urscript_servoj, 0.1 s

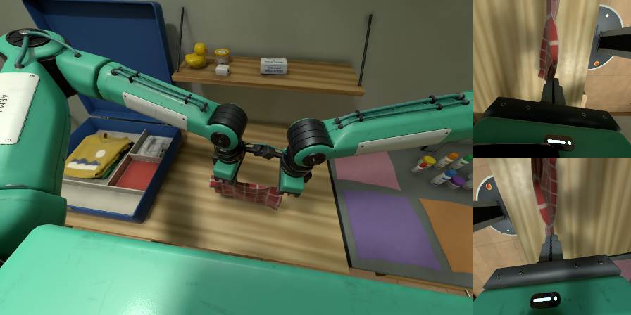R joints 103 32 -107 133 87 -73 11, 391 -79 192, 6 6 -100, 100 -1 6, 2. L joints 102 30 -104 130 92 -75 -3, 392 62 199, 0 -4 -100, -98 19 -1, 2. Torso joints 642. Base. Head 9 52. Camera 130 11 646, 61 9 -79, 15 -99 0
servoj([1.7951, 0.5614, -1.8634, 2.3220, 1.5192, -1.2736, 0.1842]) # right
rq_move(251) # right
servoj([1.7791, 0.5155, -1.8208, 2.2615, 1.6103, -1.3065, -0.0460]) # left
rq_move(251) # left
set_torso([0.642])
set_base([0.000, 0.000, 0.0000])
set_head([0.1517, 0.8995])

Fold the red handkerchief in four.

servoj([1.8116, 0.5411, -1.8206, 2.3361, 1.5966, -1.2877, 0.2068]) # right
rq_move(255) # right
servoj([1.8078, 0.5443, -1.7924, 2.3154, 1.6545, -1.3236, 0.0092]) # left
rq_move(255) # left
set_head([0.1490, 0.8991])
